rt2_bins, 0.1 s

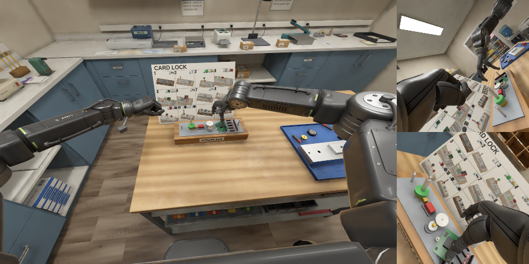R 605 -143 116, 2 -4 -100, 94 33 1, 71, tips 13 -4 104, 19 78 105, 5 81 105, -8 33 55, -18 33 50. L 596 107 171, 29 -62 -73, -24 69 -68, 0, tips 29 -54 85, 17 -35 54, 4 -34 54, -8 -32 49, -19 -32 46. Base. Head -5 48. Camera 133 -7 549, 66 -6 -75, -9 -100 0

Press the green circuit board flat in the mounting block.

0 126 128 126 121 123 126 83 128 128 128 128 124 128 128 125 128 128 128 128 128 128 128 128 128 128 128 128 128 255 128 128 128 128 128 128 128 128 128 128 128 128 128 128 128 128 128 128 128 128
